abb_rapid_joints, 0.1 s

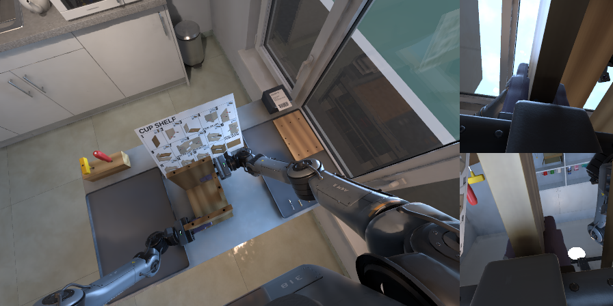R joints 33 9 -98 26 25 71 -124, 424 16 126, 0 100 -1, -100 0 0, 20. L joints 30 33 -118 64 44 55 -129, 247 59 128, 0 -100 2, 100 0 0, 20. Torso joints 655. Base. Camera 208 -21 960, 30 -13 -94, -40 -92 0
T_ROB_R: MoveAbsJ [33.3,9.0,-98.2,26.0,25.0,71.2,-124.2], vmax, fine, tool0;
T_ROB_R: g_MoveTo 20.2;
T_ROB_L: MoveAbsJ [29.5,33.3,-117.5,64.4,43.7,55.3,-129.1], vmax, fine, tool0;
T_ROB_L: g_MoveTo 20.3;
Set_torso [654.7];
Set_base [0.0,0.0,0.0];

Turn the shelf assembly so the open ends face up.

T_ROB_R: MoveAbsJ [33.0,7.4,-96.9,23.1,23.5,73.0,-125.0], vmax, fine, tool0;
T_ROB_R: g_MoveTo 0.0;
T_ROB_L: MoveAbsJ [29.6,33.1,-117.5,64.0,43.4,55.4,-128.9], vmax, fine, tool0;
T_ROB_L: g_MoveTo 0.0;
Set_base [-0.1,0.0,0.0];
